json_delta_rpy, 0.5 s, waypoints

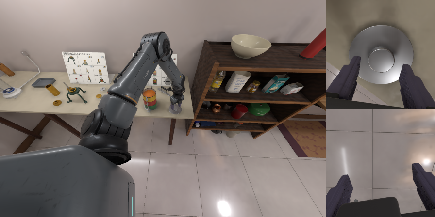R 573 -254 776, 0 0 -100, 0 -100 0, 94. L 377 620 828, 0 0 -100, 94 34 0, 60. Base. Head 80 52. Camera 173 74 1534, 11 61 -79, 98 -17 0

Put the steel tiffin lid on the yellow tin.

{"right": {"position": {"x": 0.0, "y": 0.0, "z": -8.0}}, "left": {"position": {"x": 0.0, "y": 0.0, "z": -8.0}}, "base": {"forward": -0.1, "left": 0.0, "turn_left": 0.0}, "head": {"pan": -0.1, "tilt": 0.0}}
